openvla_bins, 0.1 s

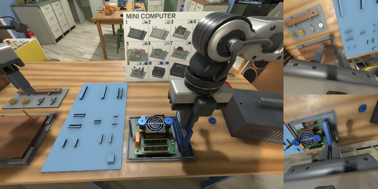R 117 75 314, 0 78 63, 100 -2 2, 9. L -334 -21 340, 0 72 70, 87 34 -35, 44. Base. Head -6 45. Camera 371, 0 -71 -70

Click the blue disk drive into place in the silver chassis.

128 128 128 128 128 128 1 128 128 128 128 128 128 101 128 128 128 128 128
